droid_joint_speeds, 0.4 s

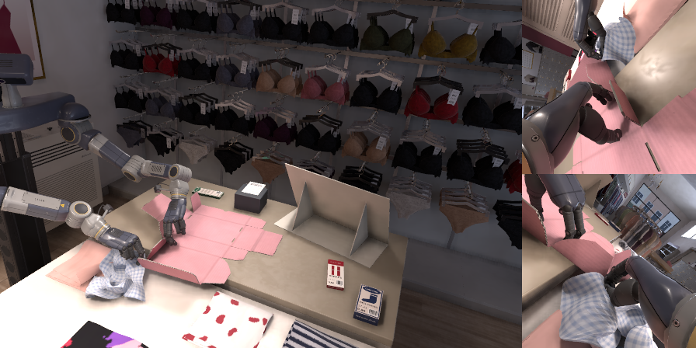R joints 25 93 -116 76 34 -29 81, 676 -69 21, 33 10 -94, 90 28 35, 0, tips 19 47 120, 23 55 125, 7 57 125, -10 43 56, -22 42 51. L joints 13 67 -34 40 63 -73 -79, 700 117 19, 32 3 -95, -18 98 -3, 62, tips 15 -9 124, 24 -86 125, 6 -87 126, -10 -40 66, -21 -39 60. Torso joints 517. Base. Camera 1460 -783 820, -40 82 -41, 88 46 7

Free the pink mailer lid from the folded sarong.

[0.05, 0.06, 0.00, 0.04, 0.07, 0.02, -0.04, 1.00, 0.000, 0.000, 0.000, 0.000, 0.000, 0.000, 0.000, 0.000, 0.000, 0.000, 0.000, 0.000, 0.000, 0.000, 0.000, 0.00, 0.00, 0.00, 0.00, 0.00, 0.00, 0.00, 0.23, -0.002, 0.002, 0.000, 0.000, 0.000, 0.000, 0.000, 0.000, 0.000, 0.000, 0.000, 0.000, 0.000, 0.000, 0.000, 0.000, 0.000, 0.000, 0.000]
